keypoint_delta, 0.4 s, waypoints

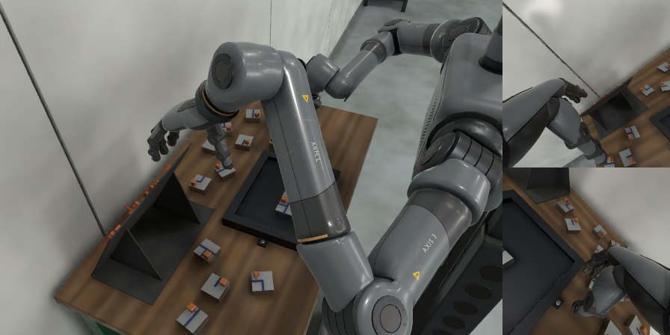R 110 741 879, 22 97 -6, -94 23 24, 56, tips 17 11 124, 27 82 125, 6 84 125, -13 40 66. L -100 460 504, 0 100 0, 91 0 -41, 96, tips 17 13 122, 29 -106 123, 6 -107 125, -18 -107 121. Base. Camera 836, -1 70 71, 100 1 0

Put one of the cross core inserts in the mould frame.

R514498606450510450494498526t500500500i500500500m500500501r500501499 L500500500 B500500500
